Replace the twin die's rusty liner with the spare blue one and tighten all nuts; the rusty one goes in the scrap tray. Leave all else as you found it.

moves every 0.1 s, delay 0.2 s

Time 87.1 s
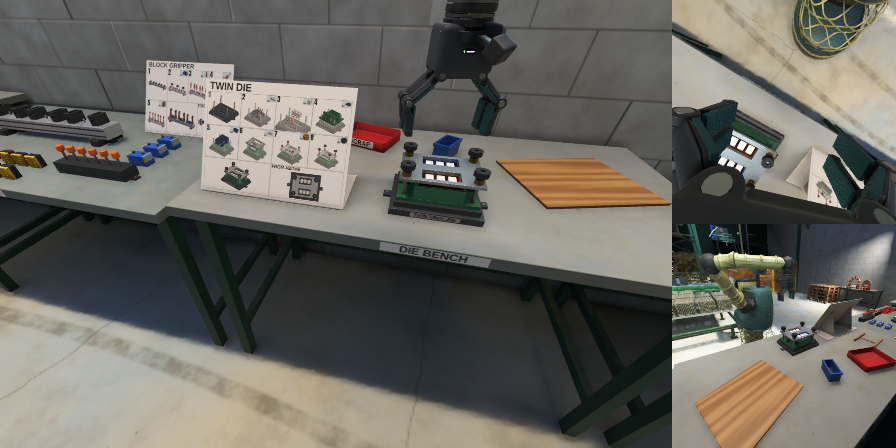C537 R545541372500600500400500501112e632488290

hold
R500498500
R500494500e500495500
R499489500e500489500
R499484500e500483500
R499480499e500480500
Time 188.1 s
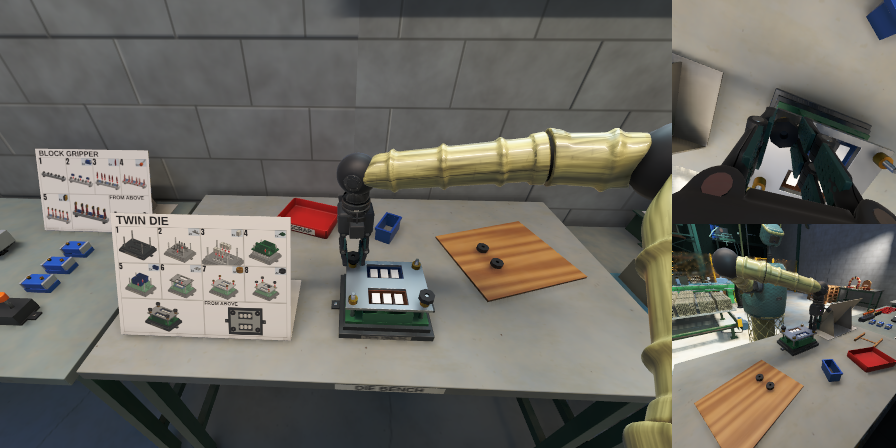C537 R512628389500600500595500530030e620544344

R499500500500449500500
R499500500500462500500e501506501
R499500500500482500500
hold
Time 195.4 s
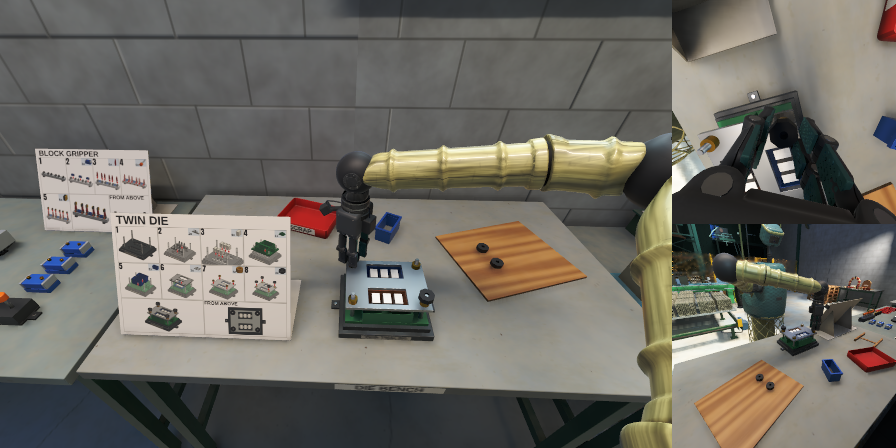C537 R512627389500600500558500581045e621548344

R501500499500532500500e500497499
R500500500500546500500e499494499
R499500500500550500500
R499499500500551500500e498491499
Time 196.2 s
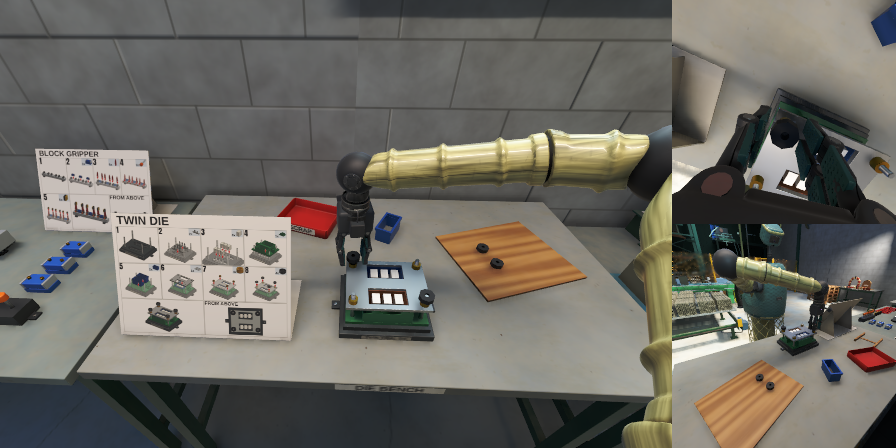C537 R512628389500600500598500478045e619543344

R499499500500550500500e498490498
R500500500500551500500e499492498
R500500500501552500500
R500499500500552500500e495488498
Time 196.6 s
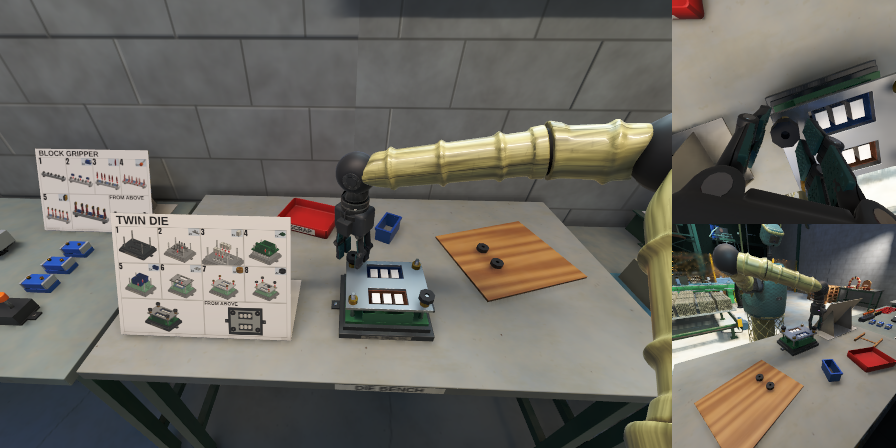C537 R512628389500600500564500423045e618539343

R499499499500553500500e496491499
R500500500500553500500
R500500500500553500500e494487498
R499500500500553499500e494488498
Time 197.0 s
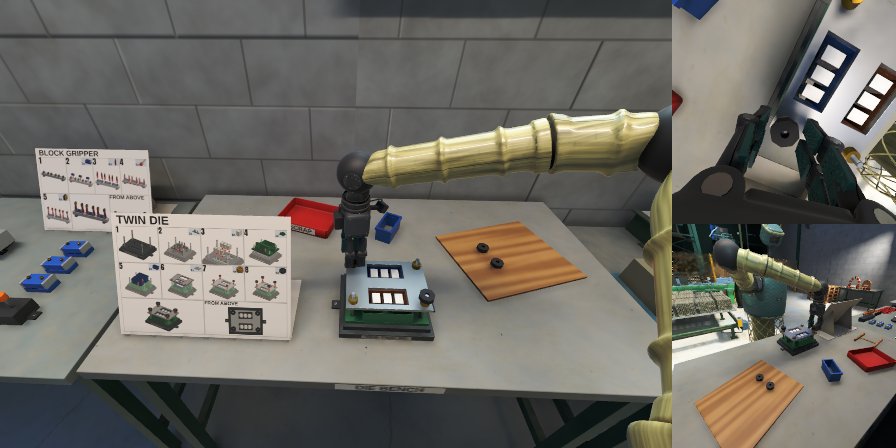C537 R512628389500600500490500400045e616533342

R499499500500553499500
R500499500500553500500e494485497
R500499500500553500500e495487497
R500501499500554500500e493487498
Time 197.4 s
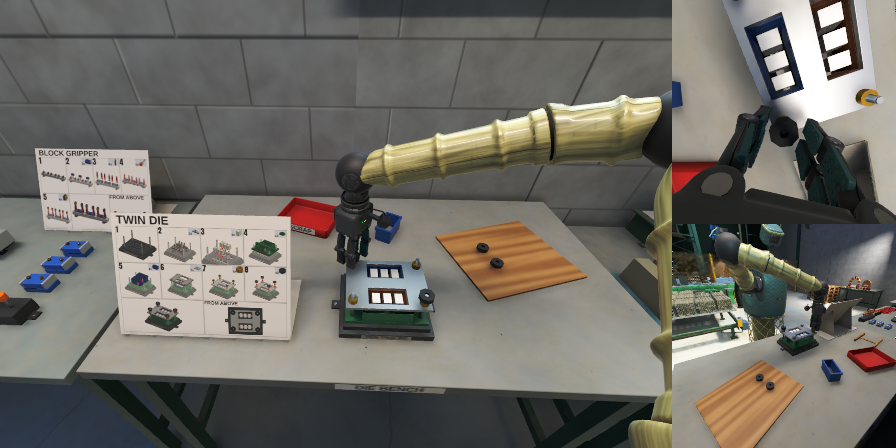C537 R512627389500600500417500445045e613527341

R500500500500554500500
R500499500500553500500e491483496
R500499499500551500500e491485496
R500500499500540500500
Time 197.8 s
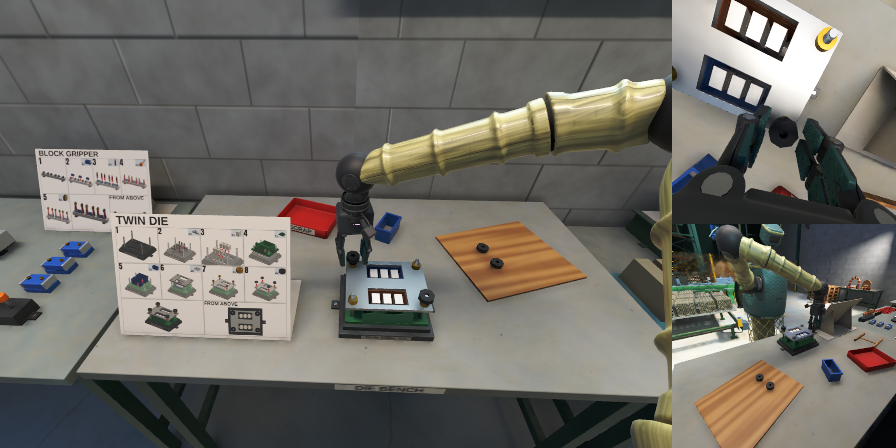C537 R512628389500600500401500512045e609521340

R500500500500526500475e494491498
R499499500500513500500
hold
hold
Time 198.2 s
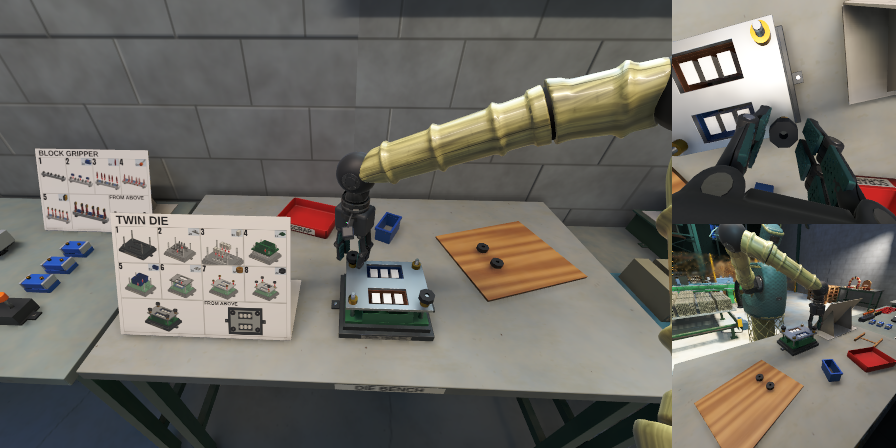C537 R512628389500600500420500560032e607516339

R499500501500497500500
R499500500500480500500e505508502
R499499500500460500500e510515503
R499499500500449500500
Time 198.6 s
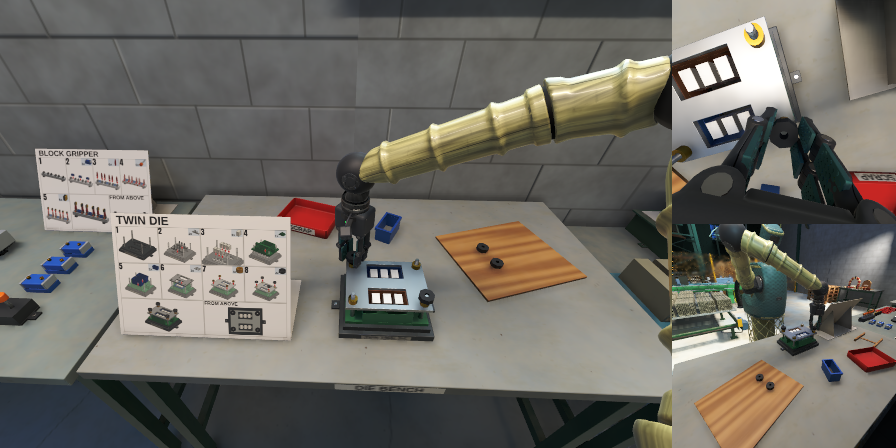C537 R512628389500600500414500551031e608518340

R499499500500446500500e510517504
R499499501500445500500
R499498501500446500500e508517504
R499498501500447500500
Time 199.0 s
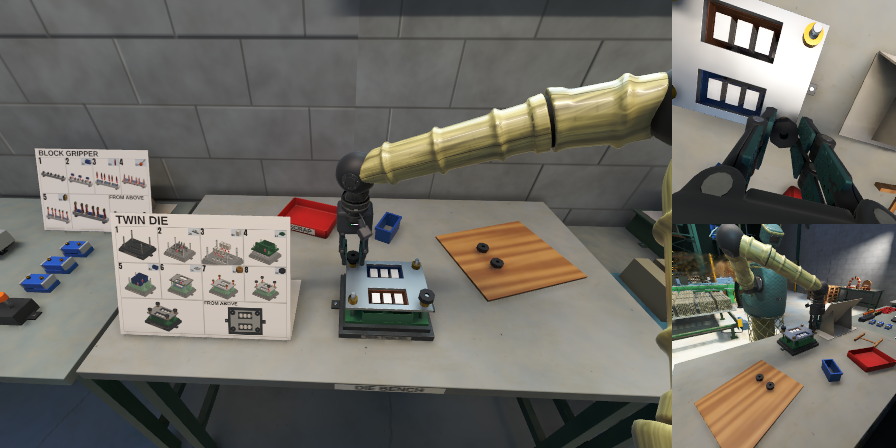C537 R512628389500600500401500487031e612524341

R499498501500446500500e508516503
R499498501500446500500
R499498501500446501500e507514502
R499497501500447501500e507515502
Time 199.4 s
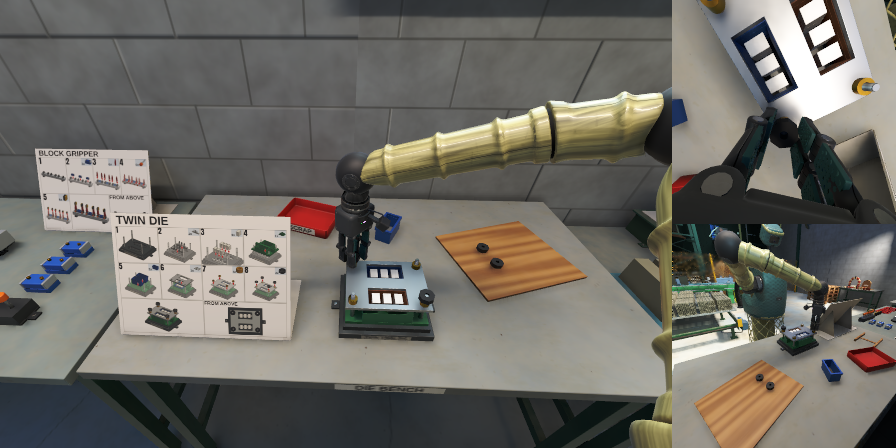C537 R512628389501600500440500420031e615531342

R499497501500447500500e506514502
R499497501500446500500
R498497501499446500500e505512502
R498497500499446500500
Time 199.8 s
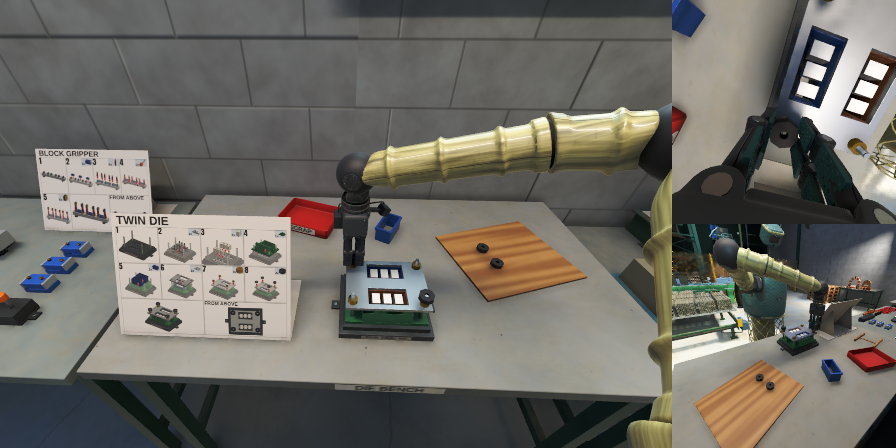C537 R512627389500600501515500401031e617536343

R499496500499447500500e505511501
R499496500499449500500e504511501
R499496500499449500500e502510502
R498496500499449500500e502509502
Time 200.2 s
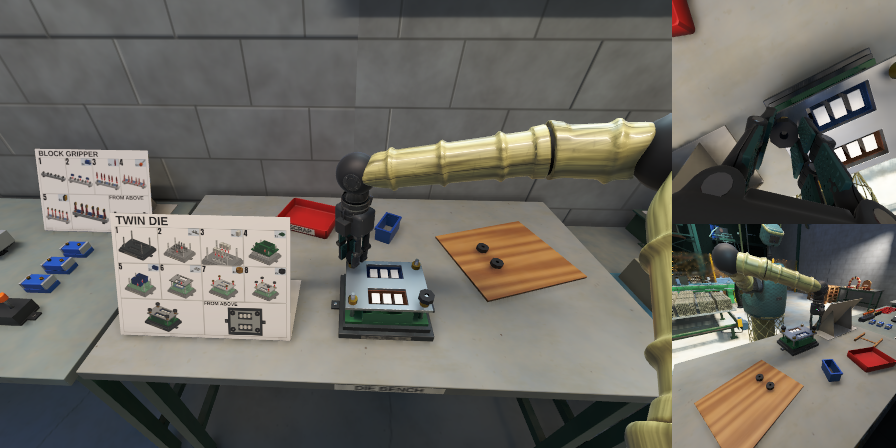C538 R512627389500600501581500441031e619541343

R498496500499449500500e501508502
R498495500500449500500e502507501
R499495500500462500500e501506501
R499499500500483500500e501503500
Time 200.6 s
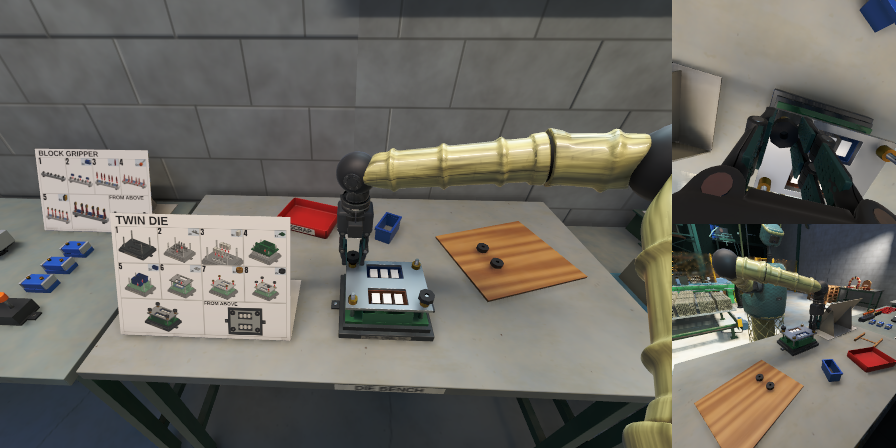C538 R512627389500600500599500513030e620545344

hold
hold
R499499500
R499493500
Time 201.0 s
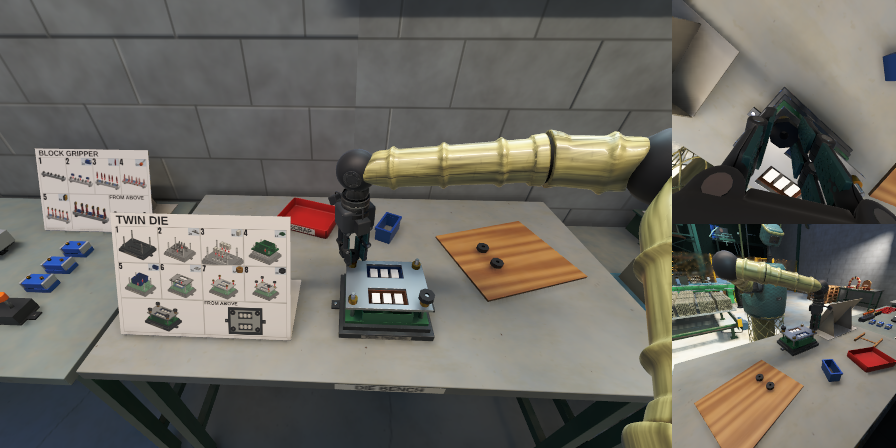C537 R512626389500600500593500537030e620545344

R500485500
R502477500500502500500
R506473500500504500500e506489493
R516478501500508500500e514493489
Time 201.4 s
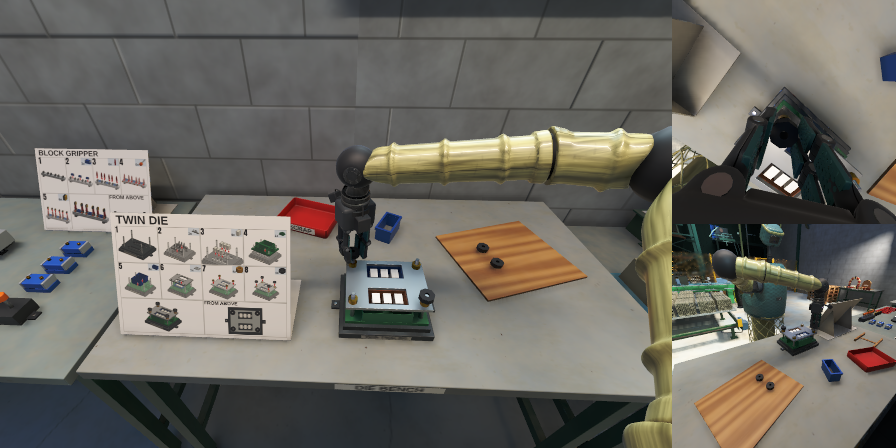C537 R512622389500600500593500537030e621542342

R528488501500514500500e522496484
R542497502499521500500e531500478
R551500503499525500500e536504474
R555502503500527500500e537505471
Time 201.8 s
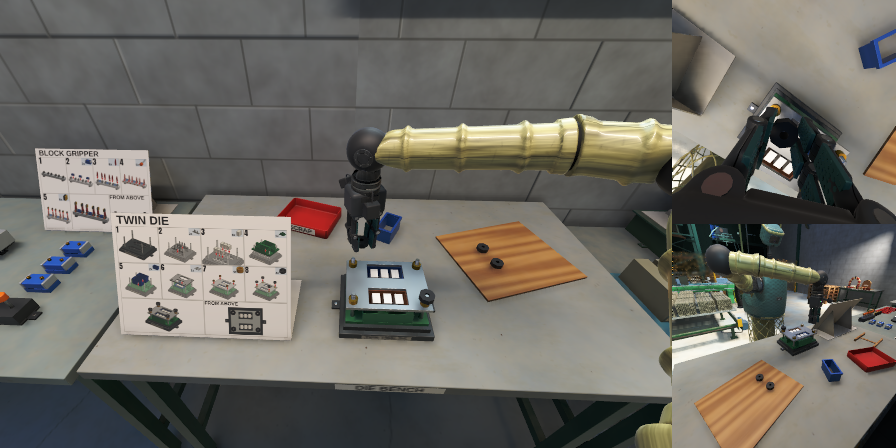C537 R524615389499600500599500517030e630541336

R556503503500528499500e536504469
R556503503500528499500e534506469
R556502503500528499500e532507469
R556504503500528499500e530508469
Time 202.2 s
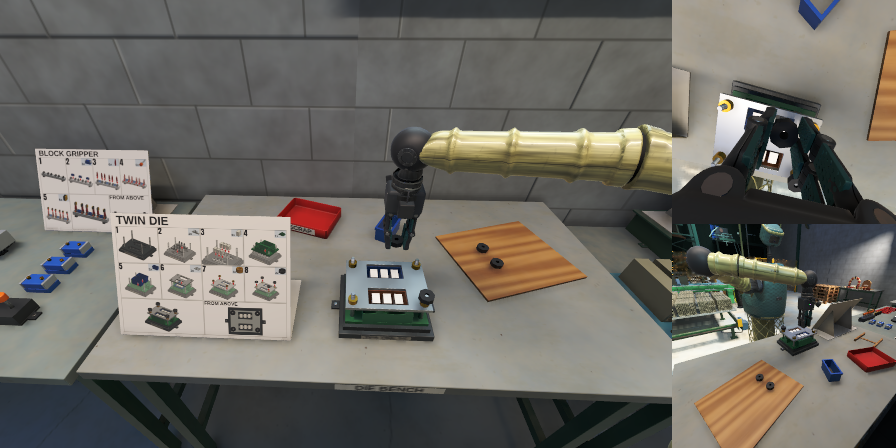C537 R548616390499600500597501476030e646543322

R556505503500528499500e528509469
R555508503500528499500e526509469
R554511503500528499500e523510471
R554515503500528499500e522513472
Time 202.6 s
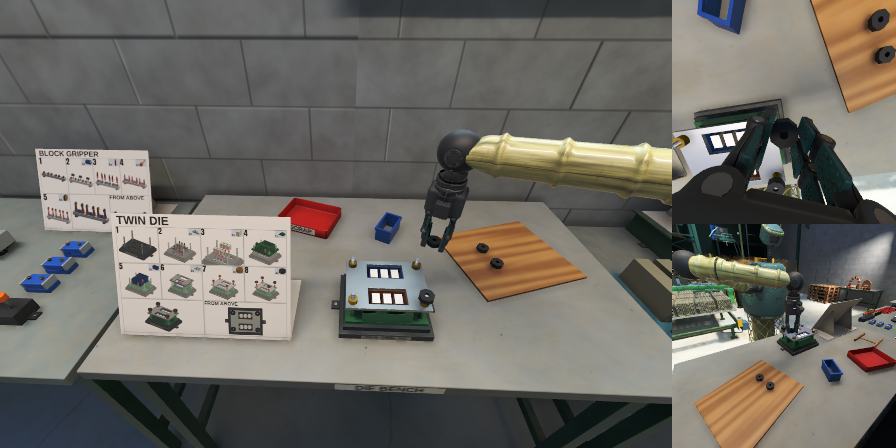C537 R569618391499600500582501442030e658547308

R553517503500528500500e520514473
R552518503500528500500e518513474
R553518503500528499500e516514476
R553518502500528499500e514515478
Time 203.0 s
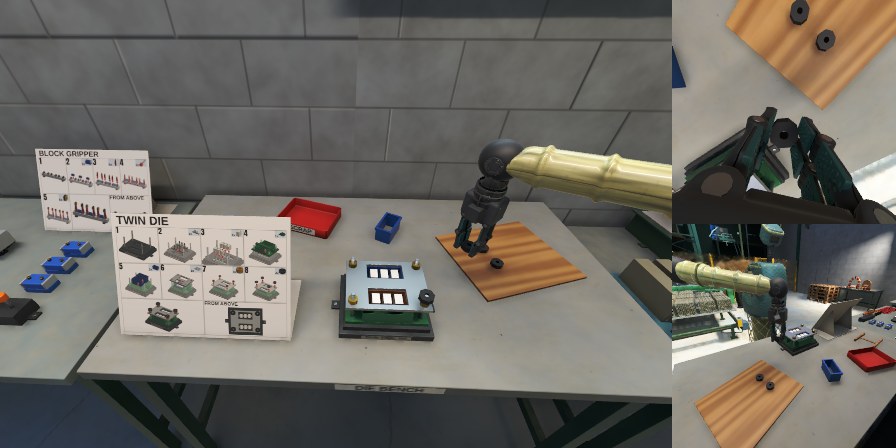C537 R596626392499600500546501411030e666553296

R552518503500528499500e513513478
R552517503500528499500e511512480
R552517503500528499500
R551517503501527499500
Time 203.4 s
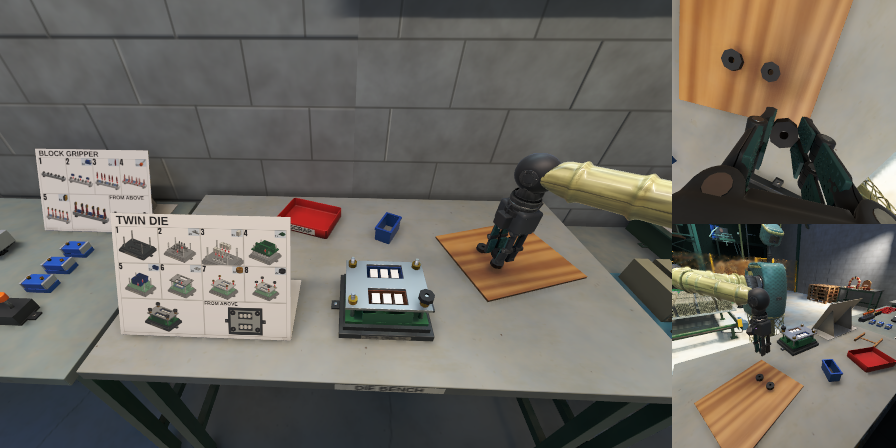C537 R619634393499600500505500400030e672559287

R549518503501526499500
R541521502500522499500
R530524502500516500500
R516526501500509499500
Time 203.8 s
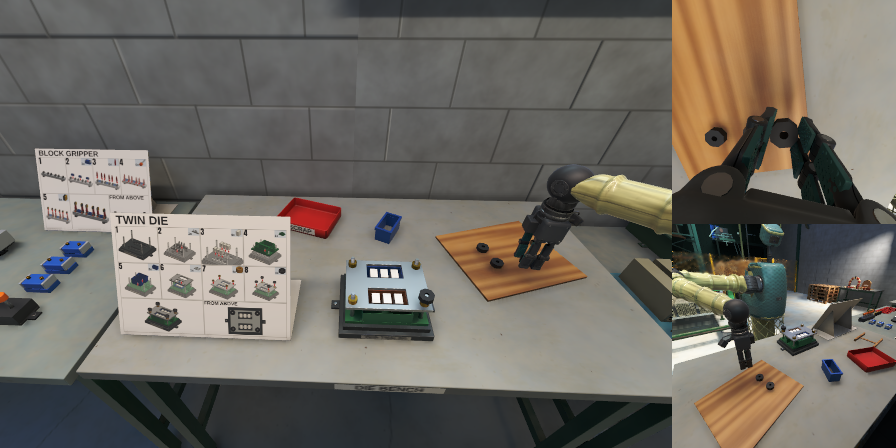C537 R640642394500600500468500405030e674562281

R505524500e501510500
R500518500e500508502
R499514499501500500500e500504501
R499507500
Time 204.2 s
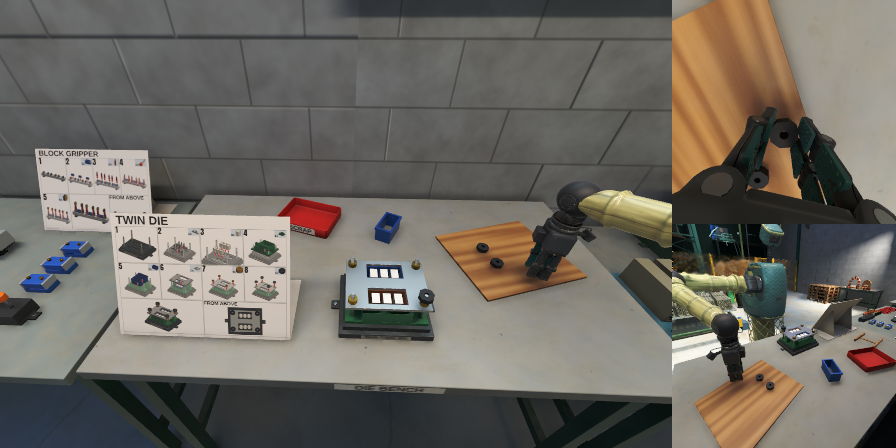C537 R644652394500600499460500408030e675566282

R499502499500500500517
hold
hold
hold
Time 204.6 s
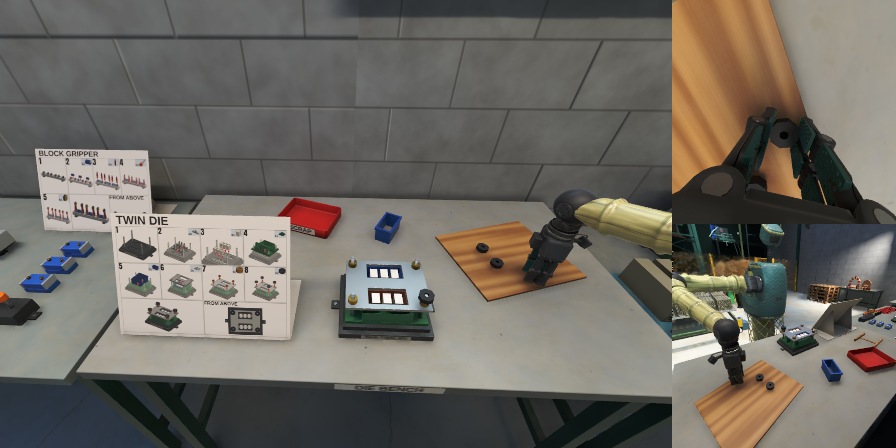C537 R644655393500600500460500408047e675566282

hold
hold
R499492500
R499484500500501500500
R495475498500504500500
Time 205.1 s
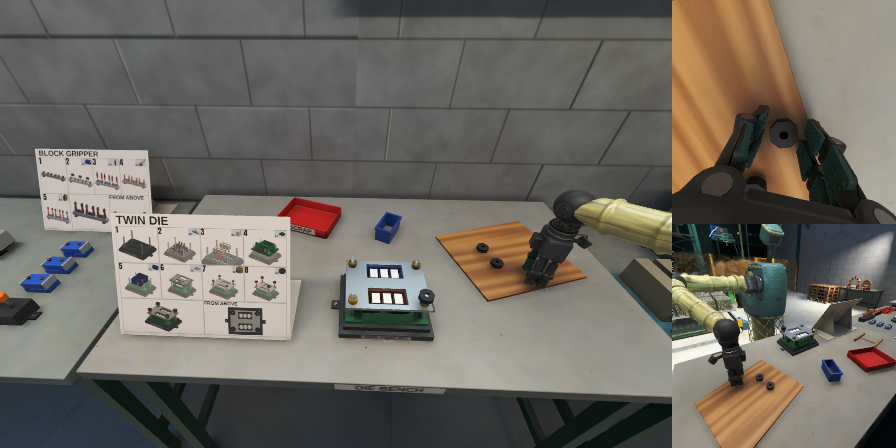C538 R644654393500600500460500408048e675566281

R489472495500509500500
R477475491500518500500
R467482487500528500500
R460484484500534500500e500497499
